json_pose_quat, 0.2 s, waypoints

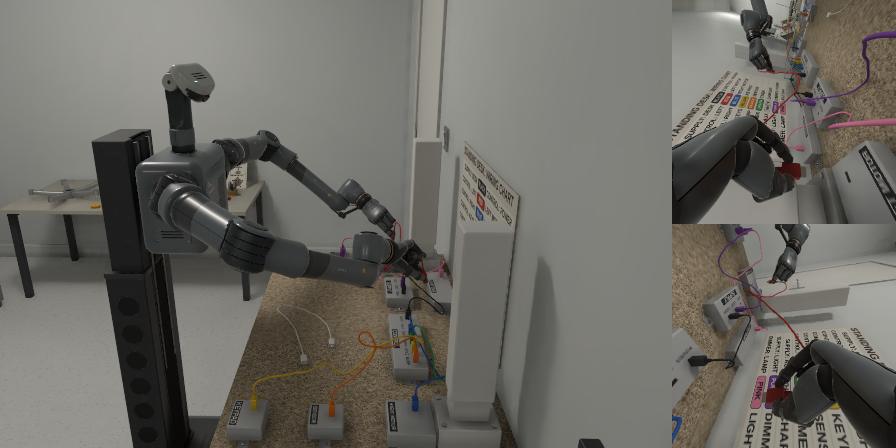R 688 -87 201, 74 3 -67, 17 96 23, 7, tips 15 29 124, 25 58 125, 6 45 64, -14 43 56. L 640 375 142, 68 -3 -73, -22 94 -25, 5, tips 13 -31 123, 25 -59 125, 6 -45 63, -14 -43 56. Base. Camera 497 -1399 808, -3 94 -34, 100 3 0
{"right": {"position": [0.688, -0.087, 0.201], "rotation": [0.398, 0.123, 0.906, 0.071], "gripper": 0.007, "thumb": [0.015, 0.029, 0.124], "index": [0.025, 0.058, 0.125], "middle": [0.006, 0.045, 0.064], "ring": [-0.014, 0.043, 0.056]}, "left": {"position": [0.640, 0.375, 0.142], "rotation": [0.361, -0.151, 0.917, -0.078], "gripper": 0.005, "thumb": [0.013, -0.031, 0.123], "index": [0.025, -0.059, 0.125], "middle": [0.006, -0.045, 0.063], "ring": [-0.014, -0.043, 0.056]}, "base": [0.000, 0.000, 0.000]}

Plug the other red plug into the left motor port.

{"right": {"position": [0.671, -0.087, 0.158], "rotation": [0.383, 0.136, 0.910, 0.075], "gripper": 0.000, "thumb": [0.018, 0.040, 0.122], "index": [0.024, 0.048, 0.121], "ring": [-0.013, 0.042, 0.056]}, "left": {"position": [0.642, 0.376, 0.120], "rotation": [0.361, -0.152, 0.917, -0.077], "gripper": 0.000, "thumb": [0.019, -0.051, 0.117], "index": [0.023, -0.040, 0.116], "ring": [-0.013, -0.043, 0.056]}}
